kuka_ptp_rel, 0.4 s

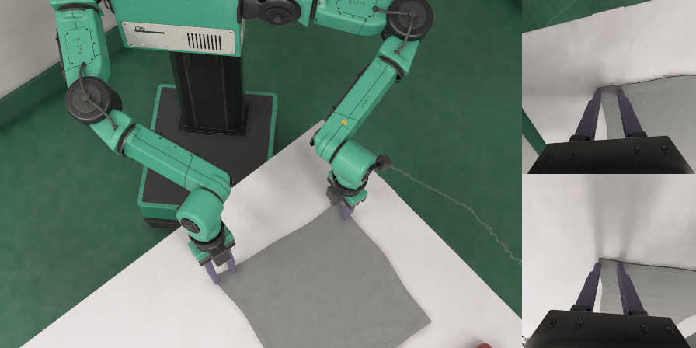R joints 73 -8 -87 58 66 -71 28, 547 129 763, 21 17 -96, -63 78 0, 30. L joints 1 87 -17 122 79 -78 -18, 377 366 761, 0 0 -100, 78 63 0, 30. Torso joints 655. Camera 917 233 2104, -41 -3 -91, -9 100 1

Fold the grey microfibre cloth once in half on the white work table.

R: PTP_REL {A1 -0.99, A2 -1.02, A3 -0.53, A4 -2.37, A5 -0.27, A6 1.33, A7 -0.97}
L: PTP_REL {A1 0.08, A2 -2.45, A3 -0.89, A4 -0.97, A5 -2.28, A6 -0.49, A7 -0.36}
